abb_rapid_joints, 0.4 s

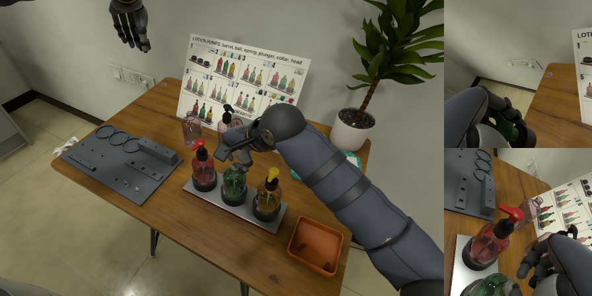R joints 59 40 -57 114 65 -73 11, 501 -78 148, 0 1 -100, 61 79 0, 5, tips 18 33 106, 18 61 108, 6 44 72, -10 39 64, -21 39 58. L joints 116 31 -104 78 75 -94 87, 650 234 333, 0 0 -100, -71 -71 0, 21, tips 15 -28 124, 21 -66 125, 4 -62 126, -12 -59 122, -27 -62 109. Torso joints 623. Base. Camera 136 -197 604, 64 27 -72, 37 -93 -1
T_ROB_R: MoveAbsJ [58.5,40.4,-56.7,113.8,65.4,-72.6,11.2], vmax, fine, tool0;
T_ROB_R: g_MoveTo 5.2;
T_ROB_R: Set_thumb [17.8,32.6,106.4];
T_ROB_R: Set_index [18.3,61.4,107.7];
T_ROB_R: Set_middle [6.2,44.0,72.2];
T_ROB_R: Set_ring [-9.7,39.2,63.8];
T_ROB_R: Set_little [-21.4,39.4,58.1];
T_ROB_L: MoveAbsJ [116.1,30.6,-104.3,78.0,74.8,-93.8,87.5], vmax, fine, tool0;
T_ROB_L: g_MoveTo 21.0;
T_ROB_L: Set_thumb [15.3,-28.3,124.1];
T_ROB_L: Set_index [20.8,-66.2,125.3];
T_ROB_L: Set_middle [4.0,-62.4,126.1];
T_ROB_L: Set_ring [-12.4,-59.5,121.7];
T_ROB_L: Set_little [-27.2,-61.6,109.3];
Set_torso [622.7];
Set_base [0.0,0.0,0.0];

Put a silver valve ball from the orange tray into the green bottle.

T_ROB_R: MoveAbsJ [59.3,39.9,-56.5,114.0,65.7,-73.5,11.9], vmax, fine, tool0;
T_ROB_R: g_MoveTo 5.4;
T_ROB_R: Set_thumb [17.9,33.0,105.9];
T_ROB_R: Set_index [18.3,61.3,107.6];
T_ROB_R: Set_middle [6.2,44.0,74.2];
T_ROB_R: Set_ring [-9.7,40.2,65.8];
T_ROB_R: Set_little [-21.2,38.7,59.7];
T_ROB_L: g_MoveTo 6.1;
T_ROB_L: Set_thumb [17.7,-46.3,118.5];
T_ROB_L: Set_index [20.2,-51.6,120.6];
T_ROB_L: Set_middle [4.0,-58.4,124.1];
T_ROB_L: Set_ring [-12.4,-59.8,121.7];
Set_base [-0.1,-0.1,0.0];
